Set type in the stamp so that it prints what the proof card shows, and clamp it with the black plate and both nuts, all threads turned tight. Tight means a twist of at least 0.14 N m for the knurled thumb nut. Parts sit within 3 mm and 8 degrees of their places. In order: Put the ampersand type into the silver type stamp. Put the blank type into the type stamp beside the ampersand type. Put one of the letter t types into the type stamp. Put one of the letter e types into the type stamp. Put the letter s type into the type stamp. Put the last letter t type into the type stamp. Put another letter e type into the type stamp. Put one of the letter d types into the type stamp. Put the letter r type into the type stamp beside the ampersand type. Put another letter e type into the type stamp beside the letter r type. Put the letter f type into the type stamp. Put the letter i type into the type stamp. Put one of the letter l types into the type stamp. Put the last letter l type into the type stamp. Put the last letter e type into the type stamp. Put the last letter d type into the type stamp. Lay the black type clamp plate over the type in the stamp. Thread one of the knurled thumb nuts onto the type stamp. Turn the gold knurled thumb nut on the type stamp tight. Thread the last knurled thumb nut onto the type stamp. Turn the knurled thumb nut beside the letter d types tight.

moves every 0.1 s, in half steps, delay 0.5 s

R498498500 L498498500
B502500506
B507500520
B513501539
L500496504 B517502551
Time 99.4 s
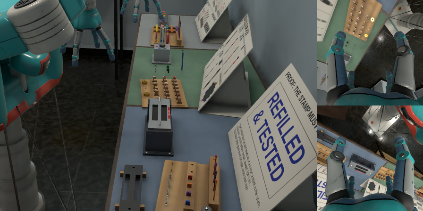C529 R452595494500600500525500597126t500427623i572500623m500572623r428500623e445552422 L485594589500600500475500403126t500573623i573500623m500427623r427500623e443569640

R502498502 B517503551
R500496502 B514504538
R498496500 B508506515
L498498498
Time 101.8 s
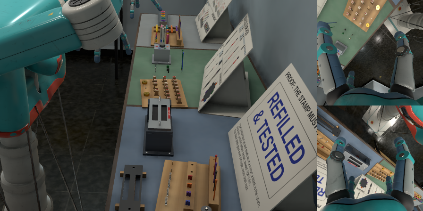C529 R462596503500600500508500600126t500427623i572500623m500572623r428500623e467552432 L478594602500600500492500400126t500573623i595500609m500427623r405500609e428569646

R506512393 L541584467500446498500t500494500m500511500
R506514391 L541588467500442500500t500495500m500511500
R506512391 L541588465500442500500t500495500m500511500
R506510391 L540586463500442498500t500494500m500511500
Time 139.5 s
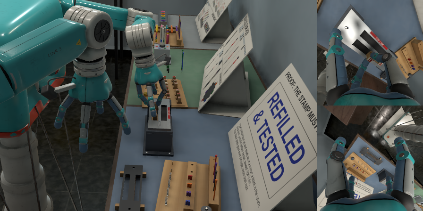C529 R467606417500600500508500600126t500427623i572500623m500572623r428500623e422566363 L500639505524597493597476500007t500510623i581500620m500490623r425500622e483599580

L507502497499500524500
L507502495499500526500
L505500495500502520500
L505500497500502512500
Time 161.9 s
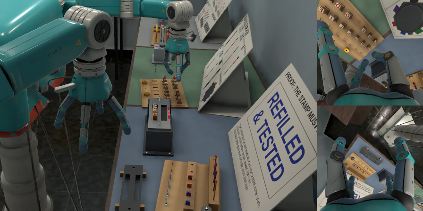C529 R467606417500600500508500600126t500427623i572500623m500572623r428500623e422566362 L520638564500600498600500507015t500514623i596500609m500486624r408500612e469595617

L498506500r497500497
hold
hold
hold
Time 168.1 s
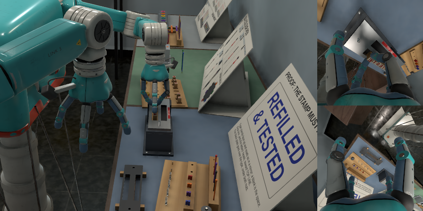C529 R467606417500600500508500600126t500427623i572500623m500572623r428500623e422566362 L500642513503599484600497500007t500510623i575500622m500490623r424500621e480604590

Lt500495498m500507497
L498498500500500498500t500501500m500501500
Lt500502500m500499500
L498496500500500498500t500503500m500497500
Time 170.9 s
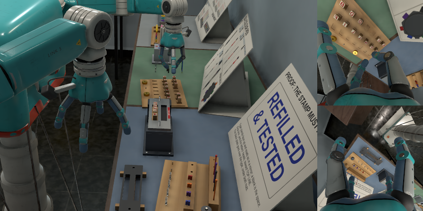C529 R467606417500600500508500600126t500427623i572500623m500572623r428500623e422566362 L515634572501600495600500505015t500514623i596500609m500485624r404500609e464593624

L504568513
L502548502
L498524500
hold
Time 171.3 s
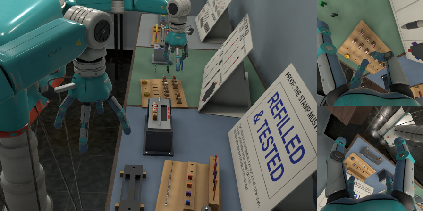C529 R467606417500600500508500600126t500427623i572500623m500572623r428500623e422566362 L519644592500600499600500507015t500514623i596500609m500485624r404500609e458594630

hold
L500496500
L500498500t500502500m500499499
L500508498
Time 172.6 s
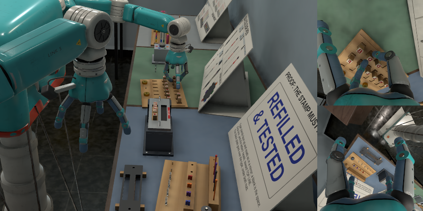C529 R467606417500600500508500600126t500427623i572500623m500572623r428500623e422566362 L520660594500600500600500508018t500516623i596500609m500485623r404500609e457601629

Lt500495500m500504500
Lt500495500m500505500
Lm500503500
Lt500497498i499500501m500505497
Lt500494496i496500504m500510494r503500502
Lt500491494i495500504m500514491r505500504
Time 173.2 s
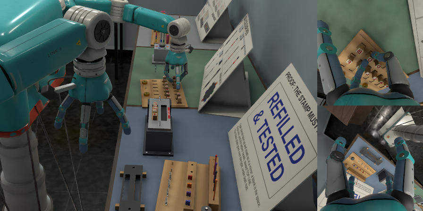C529 R467606417500600500508500600126t500427623i572500623m500572623r428500623e422566362 L520660594500600500600500508011t500512623i596500609m500487623r404500609e457601629

L498496500i495500504m500512493r505500504
L498494500i495500504m500512493r505500504
L498492500i495500504m500512494r505500504
Li494500504r506500504
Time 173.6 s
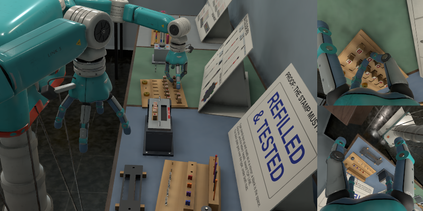C529 R467606417500600500508500600126t500427623i572500623m500572623r428500623e422566362 L520660594500600500600500508009t500510624i596500609m500488623r404500609e457601629

L498484502
L498466502i495500503r506500503
L500442500500500498500i494500503m500513493r506500503
L500418498498502498500
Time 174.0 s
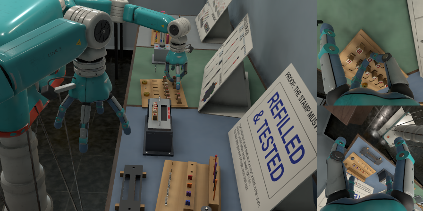C529 R467606417500600500508500600126t500427623i572500623m500572623r428500623e422566362 L520660593500600500600500508007t500510623i591500613m500489622r409500613e457601629

L495408485497502495500i495500503r503500502
L485410461495502493500i495500503r502500502
L478428435496502491500
L474454414496504491500i498500501r504500502
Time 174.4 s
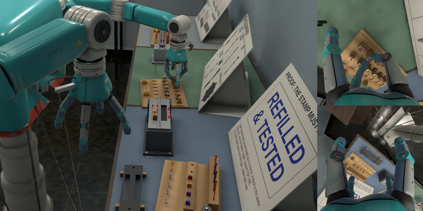C529 R467606417500600500508500600126t500427623i572500623m500572623r428500623e422566362 L520656594500600500600500508007t500510623i584500617m500489623r415500617e457600630

L472476401493504493500
L470488399494502491500
L470496399494502491500
L470498399494504491500
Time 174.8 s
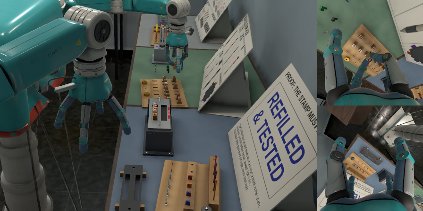C529 R467606417500600500508500600126t500427623i572500623m500572623r428500623e422566362 L519636588505600497600496507007t500510623i578500621m500489623r420500619e458591631

L470498399494504491500
L470498399494504491500
L470498399494502491500
L472498399494502491500
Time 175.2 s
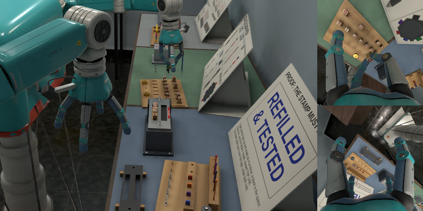C529 R467606417500600500508500600126t500427623i572500623m500572623r428500623e422566362 L514632569511599494599490505007t500510623i577500622m500489623r423500621e462592627

L474500403494504491500
L471506405495502493500
L472512419497502495500
L482520446
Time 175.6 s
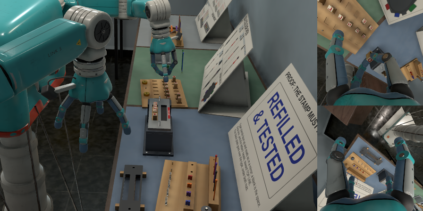C529 R467606417500600500508500600126t500427623i572500623m500572623r428500623e422566362 L508633547517598489598483503007t500510623i577500622m500489623r424500621e469596617

L491518472
L496508491
L498500500
hold
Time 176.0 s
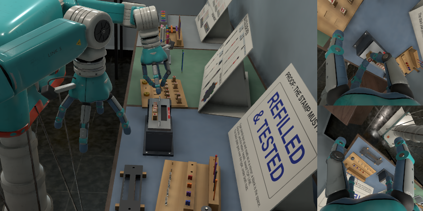C529 R467606417500600500508500600126t500427623i572500623m500572623r428500623e422566362 L501634523524596485597476502007t500510623i577500622m500489623r424500621e478600599

hold
L499504496
L500510490
L500512492
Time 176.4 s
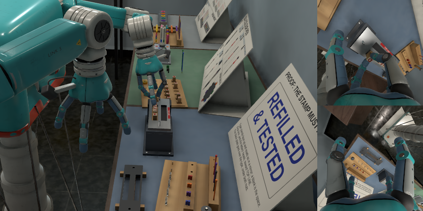C529 R467606417500600500508500600126t500427623i572500623m500572623r428500623e422566362 L500638517524596484597476502007t500510623i577500622m500489623r424500621e479602596

L498508498
L494502501
L490500500499500504500
L494500501500500512500
L502502502500502520500
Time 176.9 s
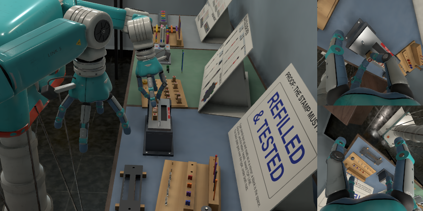C529 R467606417500600500508500600126t500427623i572500623m500572623r428500623e422566362 L500640516524596484597476501007t500510623i577500622m500489623r424500621e479603595

L506502501501502527500
L508502500501502527500
L506502499501502518500
L503500496500500512500
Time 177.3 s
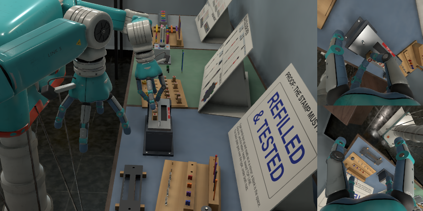C529 R467606417500600500508500600126t500427623i572500623m500572623r428500623e422566362 L499641516522596484598478502007t500510623i577500622m500489623r424500621e478604595

hold
hold
L500496500
hold
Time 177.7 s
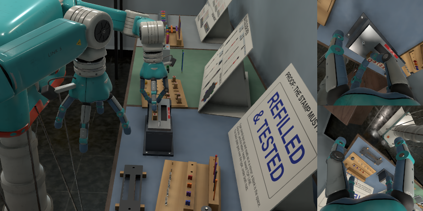C529 R467606417500600500508500600126t500427623i572500623m500572623r428500623e422566362 L500642516504599485600496500007t500510623i577500622m500489623r424500621e479604592

Lt500493497m500510495r501500501
Lt500498499m500503499r501500500
L498496500500500498500t500501500m500499500r500500499
Lt500502500m500498500r499500500
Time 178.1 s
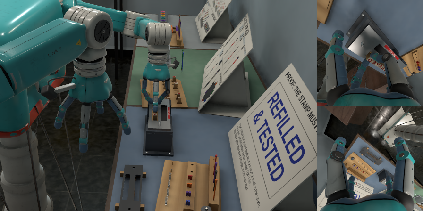C529 R467606417500600500508500600126t500427623i572500623m500572623r428500623e422566362 L501642516500599484600500500007t500510623i577500622m500489623r424500621e479604592

L498496500501500496500t500502500m500498500r499500500
L500496502
L500494502498500498500
L500490500t500502500i509500495r491500495
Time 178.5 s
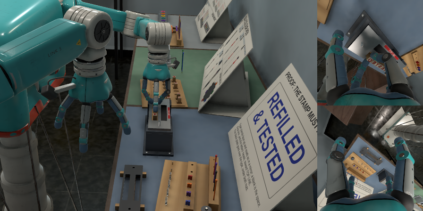C529 R467606417500600500508500600126t500427623i572500623m500572623r428500623e422566362 L501642516500599484600500500008t500510623i577500622m500489623r424500622e479604592

L498486500i514500492m500499500r487500492
L498482500i514500491r486500492
L497478504502502500500i511500492r488500492
L503470519502512500500r492500494
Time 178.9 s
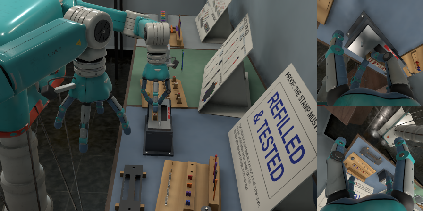C529 R467606417500600500508500600126t500427623i572500623m500572623r428500623e422566362 L501642516502599485600498500013t500513623i577500622m500487623r423500621e479604592

L509466536502524498500i505500496
L514474545503550493500i503500497r498500498
L513484547504574489500r498500498e492490531
L514490545504584489500i501500499r497500497
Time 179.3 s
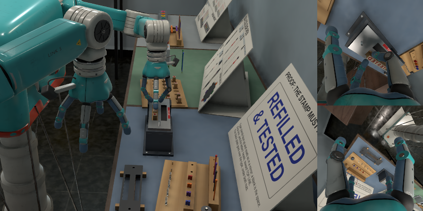C529 R467606417500600500508500600126t500427623i572500623m500572623r428500623e422566362 L501640516503599484600497500015t500514623i589500614m500486623r410500614e480602592

L513492541506586491500
L511494541506588491500i502500498
L511496541506586491500i503500497
L512498543506586491500
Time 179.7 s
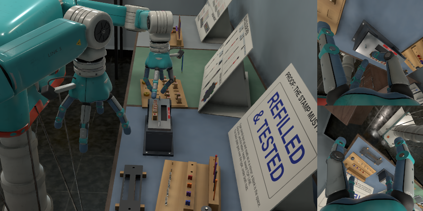C529 R467606417500600500508500600126t500427623i572500623m500572623r428500623e422566362 L503635522502599486598495480015t500514623i595500609m500486623r406500611e479599597

L512500543506586491500i502500498
L511502541505588493500
L509502540505588495500
L511506541505586495500i502500498
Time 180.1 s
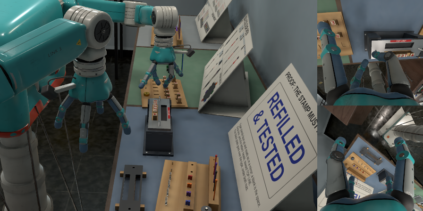C529 R467606417500600500508500600126t500427623i572500623m500572623r428500623e422566362 L506634533501599489559490420015t500514623i594500611m500486623r406500610e477596604

L511510541505588495500
L511516537505588495500i502500498
L510520532505588497500
L509526528505588497500i502500498
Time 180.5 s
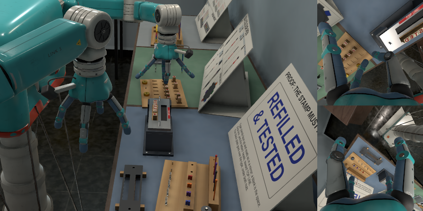C529 R467606417500600500508500600126t500427623i572500623m500572623r428500623e422566362 L509634541501600492505492400015t500514623i593500611m500486623r406500610e475594608

L506532523504588499500i502500498
L505542517504586499500i502500498
L504550509502578498500
L499550504502550500500i504500497
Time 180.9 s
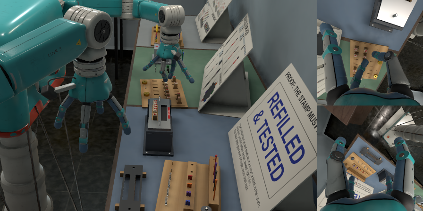C529 R467606417500600500508500600126t500427623i572500623m500572623r428500623e422566362 L511638551500600496437497423015t500514623i592500612m500486623r406500610e472594613

L498542500502522500500
L496524499
L498506500i503500497
Li503500497
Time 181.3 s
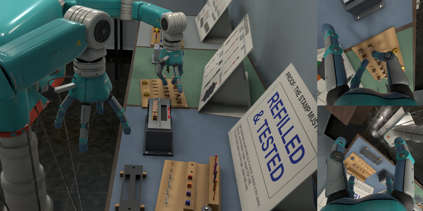C529 R467606417500600500508500600126t500427623i572500623m500572623r428500623e422566362 L513647555500600499403499476015t500514623i590500614m500486623r406500610e471597614

Li503500497
L498498500t500502500m500498500
L500508502
L500520502
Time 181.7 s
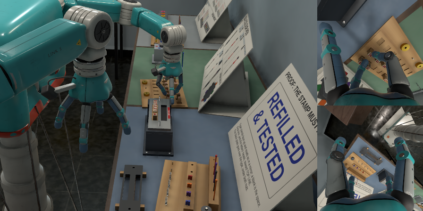C529 R467606417500600500508500600126t500427623i572500623m500572623r428500623e422566362 L513655555499600500400499492015t500514623i593500611m500486623r406500610e471599614

L500520502
L500512500
L498504500
hold
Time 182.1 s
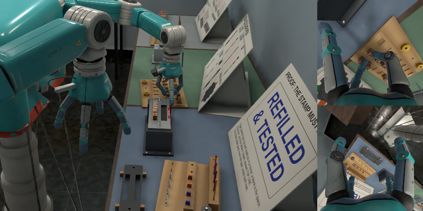C529 R467606417500600500508500600126t500427623i572500623m500572623r428500623e422566362 L513656556499600500400499492018t500516623i593500611m500485623r406500610e471600614

hold
hold
Lt500495500m500505500r498500498
hold
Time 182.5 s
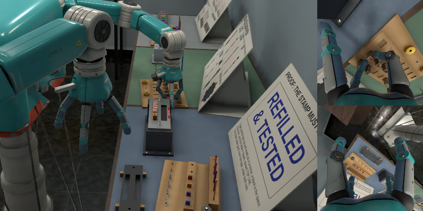C529 R467606417500600500508500600126t500427623i572500623m500572623r428500623e422566362 L513660556499600500400499492019t500516623i593500611m500484623r406500610e470601614

Lt500495500m500505500
Lt500495500m500505500
Lt500495500m500505500
Lt500497498i502500498m500505497r498500498
L500496500t500494496i501500499m500510494r500500499
Lt500491494i498500502m500514491r503500502
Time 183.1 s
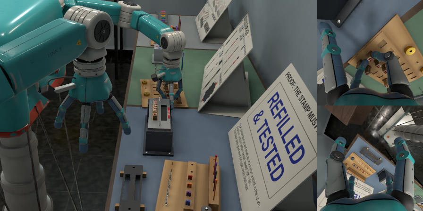C529 R467606417500600500508500600126t500427623i572500623m500572623r428500623e422566362 L513660556499600500400499492012t500512623i593500611m500487623r406500611e470602614

Li496500504r505500504
L498494500t500490495i495500504r505500503
L498494500i495500504m500513493r504500503
L498494500i495500503r504500502
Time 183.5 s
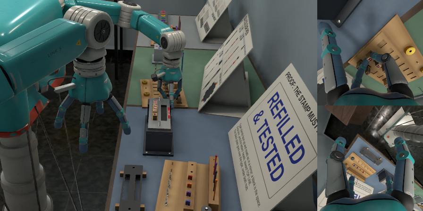C529 R467606417500600500508500600126t500427623i572500623m500572623r428500623e422566362 L513660556499600500400499492009t500511624i593500611m500489624r406500611e470602614

L498484500
L498468500
L498446500498488500500i496500502
L500426500498466502500i495500503
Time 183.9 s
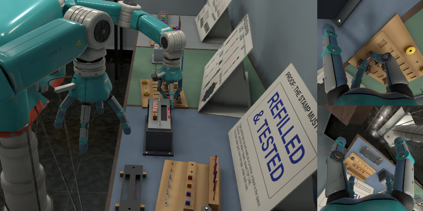C529 R467606417500600500508500600126t500427623i572500623m500572623r428500623e422566362 L513659556499600500400499492007t500510623i589500615m500490623r412500615e470601613

L501420496499444504500
L498430487501428506500i495500502r497500498
L497442473500418508500
L495454460502416509500
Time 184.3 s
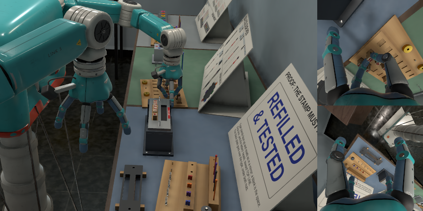C529 R467606417500600500508500600126t500427623i572500623m500572623r428500623e422566362 L513656556499600500400499492007t500510623i584500618m500490623r418500619e471600614

L495464452504414509500i498500501
L496472446505414507500
L497480442505414507500e520480459
L495488442506416509500
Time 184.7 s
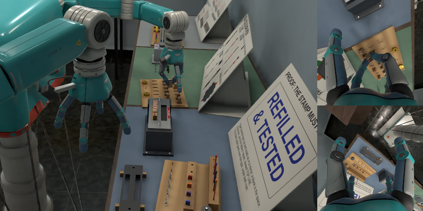C529 R467606417500600500508500600126t500427623i572500623m500572623r428500623e422566362 L513641554497600499411497455007t500510623i579500620m500490623r419500620e472593613

L493492440506414509500
L491494441508414510500
L493494442510414510500
L493496442510416510500
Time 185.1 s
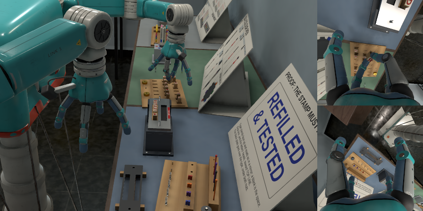C529 R467606417500600500508500600126t500427623i572500623m500572623r428500623e422566362 L512633543491600497463494407007t500510623i576500622m500490623r419500620e478590603

L493496440513416508500
L493498440515414509500
L493498442514414511500
L493496442514416511500
